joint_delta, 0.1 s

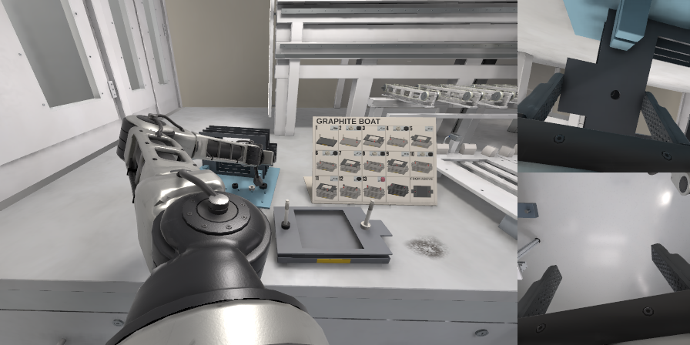R joints 95 19 68 110 78 108 49, 160 -554 1023, 0 0 -100, 0 100 0, 110. L joints 79 115 -103 88 18 -32 93, 243 817 926, 38 82 -43, -91 42 0, 92. Torso joints 357. Base. Head 77 28. Camera 61 89 1259, 20 86 -47, 97 -23 0

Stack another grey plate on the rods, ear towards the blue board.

R500501501499501500500500 L467515557514552492450490 B500500500 E499500
